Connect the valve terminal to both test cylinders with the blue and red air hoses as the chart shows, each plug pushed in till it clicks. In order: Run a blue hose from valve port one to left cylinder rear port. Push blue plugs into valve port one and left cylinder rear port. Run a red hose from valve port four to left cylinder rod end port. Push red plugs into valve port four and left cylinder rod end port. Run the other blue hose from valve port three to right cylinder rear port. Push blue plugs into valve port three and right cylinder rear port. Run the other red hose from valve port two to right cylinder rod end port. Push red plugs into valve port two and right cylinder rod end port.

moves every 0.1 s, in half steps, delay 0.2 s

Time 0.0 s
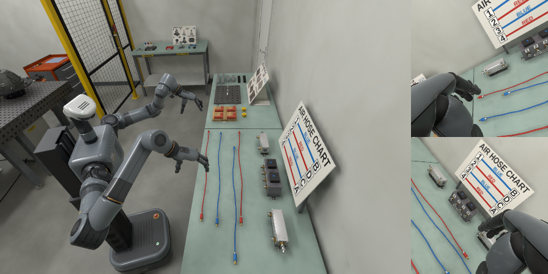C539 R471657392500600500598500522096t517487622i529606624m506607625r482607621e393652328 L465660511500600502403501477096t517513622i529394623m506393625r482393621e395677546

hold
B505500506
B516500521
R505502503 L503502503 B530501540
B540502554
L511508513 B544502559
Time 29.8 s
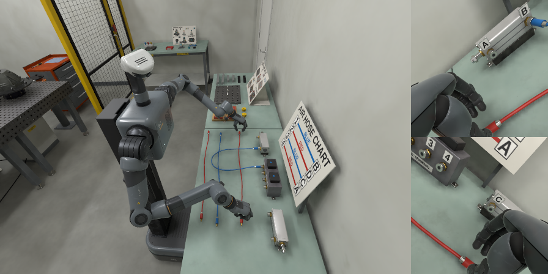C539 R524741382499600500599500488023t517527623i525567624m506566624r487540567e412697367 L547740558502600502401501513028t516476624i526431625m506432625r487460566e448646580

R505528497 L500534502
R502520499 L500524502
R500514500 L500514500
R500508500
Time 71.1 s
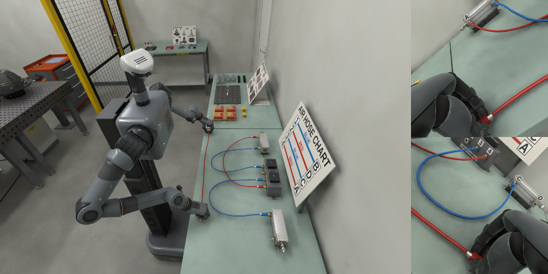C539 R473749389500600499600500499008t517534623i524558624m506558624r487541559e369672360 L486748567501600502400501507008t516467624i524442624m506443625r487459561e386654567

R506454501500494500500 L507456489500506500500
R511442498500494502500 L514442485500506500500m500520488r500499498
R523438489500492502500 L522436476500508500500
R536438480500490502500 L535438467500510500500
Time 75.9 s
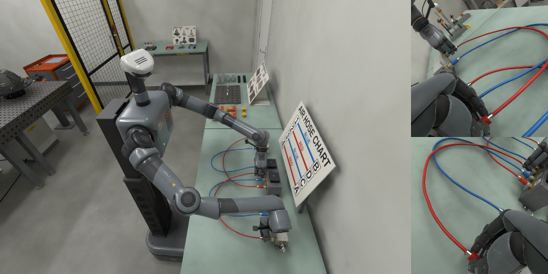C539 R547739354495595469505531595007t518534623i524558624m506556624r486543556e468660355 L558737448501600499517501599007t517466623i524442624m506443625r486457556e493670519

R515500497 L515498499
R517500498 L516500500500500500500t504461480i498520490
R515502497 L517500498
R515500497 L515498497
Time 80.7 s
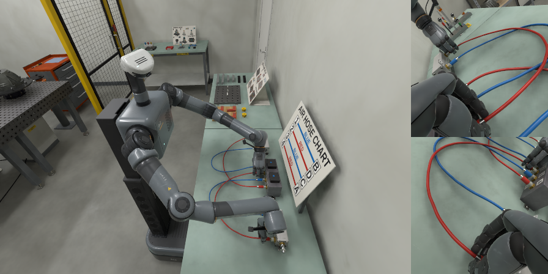C539 R545740354497595469508531595010t517532624i524557625m506561624r487540567e463661351 L556738449502600498514501599007t517467623i524445625m506442624r487460566e492671523

R502500499i499494500 Lt505464482i498519491m500517491r500500497
Rt500507499i500497499m500498500 L504500499t505461479i498521490m500519490r500500497
R507500498t501519495i499491496m500492497r500500497 L508500500r500500497
R511502496t503531488i499485492m500486494 L513500499t505461478i498522489m500520489
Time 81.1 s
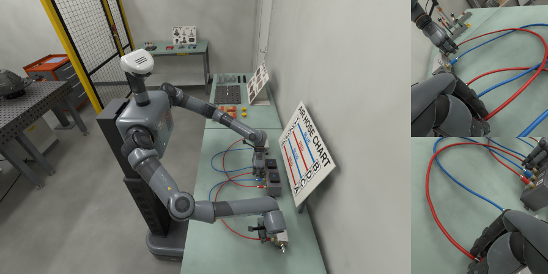C539 R545740354497595469508531595011t517530624i524554626m506561624r487540567e463661351 L555738449502600498514501599004t518464623i524445625m506442624r487460562e491671523

R515500497t505539481i498478489m500483491r500500497 L519500498r500499498
R519500496t505539480i498477489m500483491r500500497 L523500499
R526500496t505538480r500500497 L527500498500500498500
R530500497500500498500t505538479i498476488m500482490r500500497 L532500497r500499499
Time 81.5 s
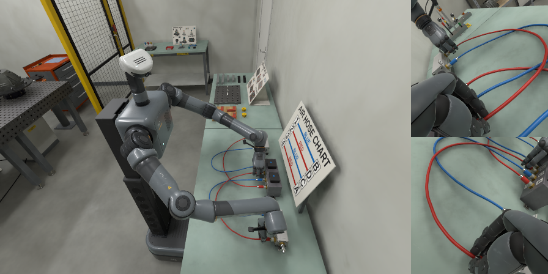C539 R545739353496595469508531595005t518535623i524554625m506558623r487540564e465661352 L556738449501600498515501599004t518464623i524445625m506442624r487460559e492671521

R532500497i498475488m500481490r500500497 L532502497
R530502497t505538479 L529502499
R529502499i498474488r500501497 L529502499r500499499
hold
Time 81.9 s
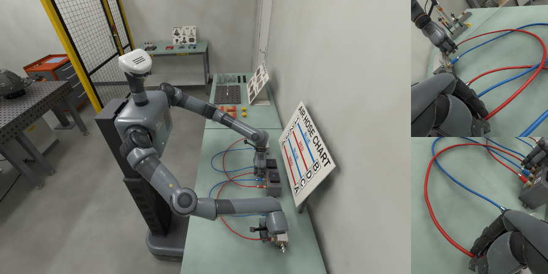C539 R546739353496595469508531595004t518536623i524555625m506559624r487540560e467661355 L557738449501600499515501599004t518464623i524445625m506442624r487458558e493670518

R523502497 L525502498
R515502499t504539479i498474488m500480490r500501499 L517502498
R504502501 L506500499
R496502501 L499500498
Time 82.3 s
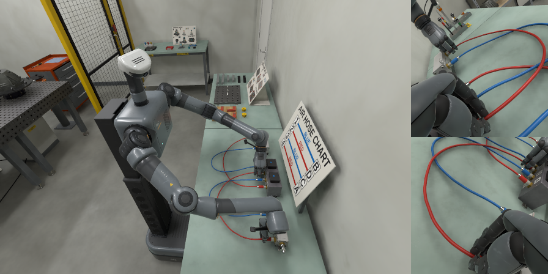C539 R546739353496595469508531595004t518536623i524554626m506558624r487541558e468661355 L557738449501600499515501599004t518463623i524445625m506441624r486457557e493670518

R492502500t505541478i498474487m500480489r500501499 L494500499
R492502500 L494500501
R494500501
R492500500 L496500499
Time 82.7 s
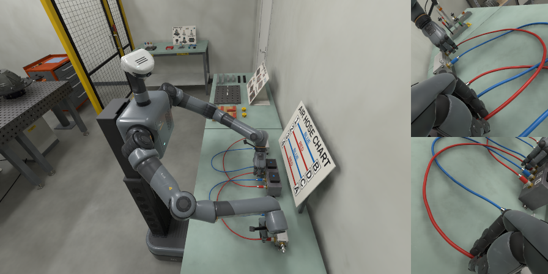C539 R546739354497595469508531595004t518535623i524553626m506557624r487542557e464662351 L557738449502600499514501599004t518463623i524445625m506441624r486457557e492671522

hold
hold
R498498501500500500500 B500500500
hold
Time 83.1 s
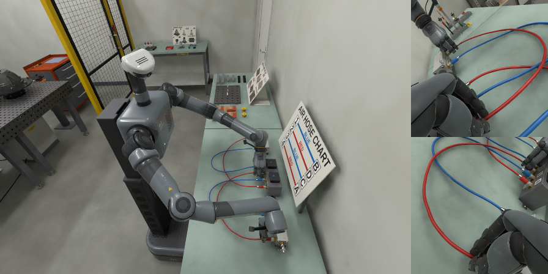C539 R546739354498595469508531595003t518535623i524553626m506557624r486543556e463662351 L557738449502600499514501599004t518463623i524445625m506441624r486457557e492671522

hold
hold
R498498500
hold
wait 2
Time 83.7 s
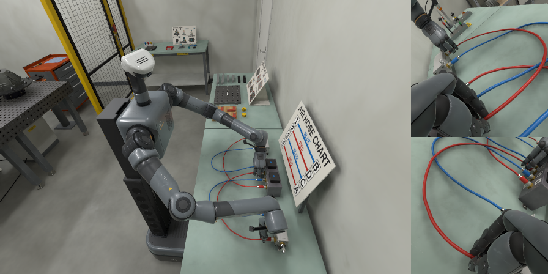C539 R546739354497595469508531595003t518535623i524553626m506557624r486543556e464662351 L557738449502600499514501599004t518463623i524445625m506441624r486457557e492671522

Rt505540479i498477489 Lt505462480
Rt503531486i499483492m500487492r500499502 Lt503472487i499514493m500514493r500501502
Rt500509497i500500498m500499498r500499505 Lt500492497i500500498m500502498r500501505
Rt499494500i501512499m500508500r500498509 Lt499508500i501489500m500493500r500503507
Rt499491500i501509498m500509500r500499508 Lt499510501i501489500m500492500r500502507
Rt498490501i501512499m500508501 Lt499511501i501489500m500493500r500501505
Ri501506500m500504500 Lt499506500i500496500m500497500r500500503
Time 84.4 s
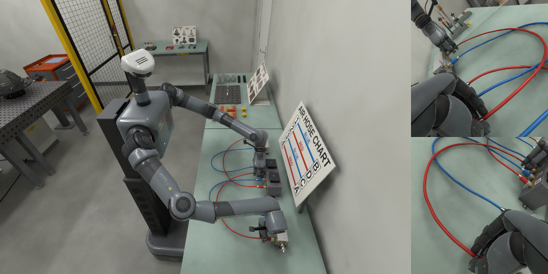C539 R546739354497595469508531595010t518534623i525559625m506562624r487541563e464661351 L556738449502600499514501599011t518466623i525439624m506438624r487460562e492671522

Rt500498500i500503501m500501500r500500501 Lt500502500
R500498502 L500498500i500501500
R495486505t500501500 L494484501t500499500
R486472505t500499500i500501500m500501500 L487466503t500501500i500499500m500499500
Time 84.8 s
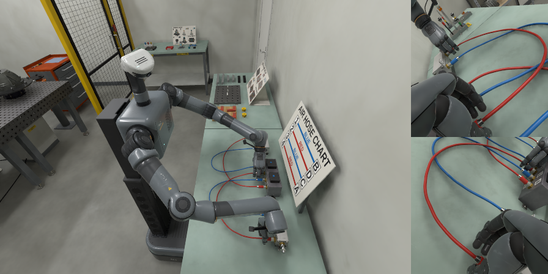C539 R546739354498595469508531595025t516526624i525567625m506567624r487541566e464662351 L556738448502600499514501599025t517474623i525432624m506433624r487460566e492671522

R476454507 L479448503
R466440506t500498500i500503500m500502500 L468438507t500503500i500497500m500496500
R452440503t500497500i500503500m500503500 L453440517t500503500i500497500
R436448503 L441446531t500503500
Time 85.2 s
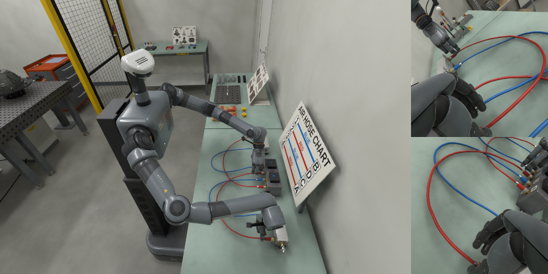C539 R542732355498595469508531595026t517525624i525568625m506568624r487541567e460660347 L553729449502600499514501599026t517475623i525432624m506432624r487460566e491671527

R425458505t500495500i500504500m500505500 L432458543t500504500i500496500m500496500
R422466508t500498500i500502500m500502500 L428468553i500497500m500497500
R422474510t500494500i501506500m500506500 L425476556t500506500i501495500m500495500
R422478508t500498500i500502500m500502500e436452468 L425480556t500503500i500498500m500498500
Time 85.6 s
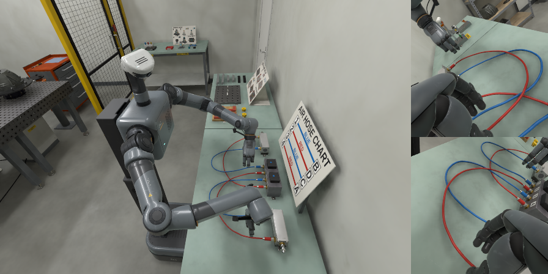C539 R528721356498595469508531595034t516522624i526572625m506572624r487541567e446654337 L540719456503600499514501599034t517478623i526428624m506428624r487460566e485670542

R422480506t500493500i501506500m500506500e441446473 L427484557t500506500i501494500m500495500
R423482504t500498500i500501500m500501500e439448479 L433486556t500502500i500498500m500498500e447472566
R436488503t500494500i501505500m500505500 L443488548t500505500i500495500m500495500
R454492503 L457490535
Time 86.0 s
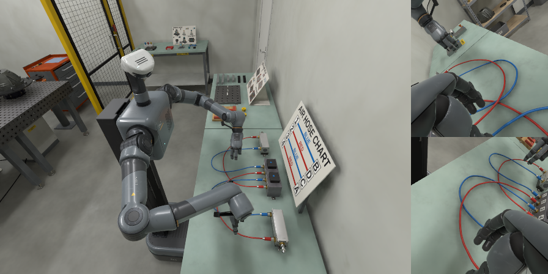C539 R512716358498595469508531595044t516517624i526577625m506577625r487541567e431645330 L524714469503600499514501599044t517484623i526423624m506423624r487460566e473668558

R477496503 L477496519
hold
R502500499
hold
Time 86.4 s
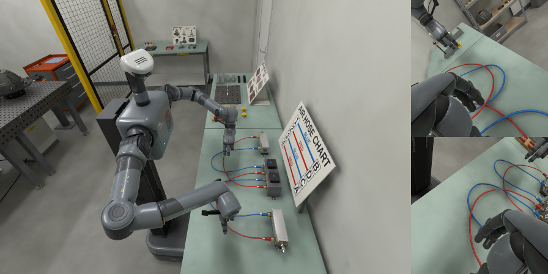C539 R503714358498595469508531595052t516512624i527580625m506581625r487541567e423637328 L516713475502600498514501599051t517487623i527419624m506419624r487460566e465663567

L498500500
hold
hold
R498500500
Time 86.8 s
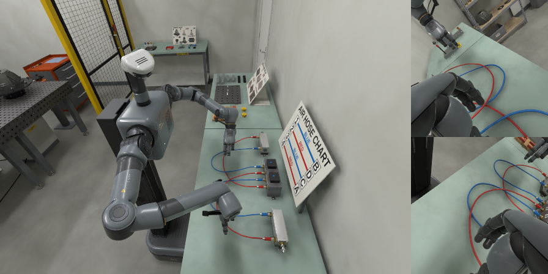C539 R503714358498595469508531595052t516512624i527581625m506581625r487541567e423637328 L516713475502600499514501599052t517487623i527419624m506419624r487460566e465663567

hold
hold
hold
hold
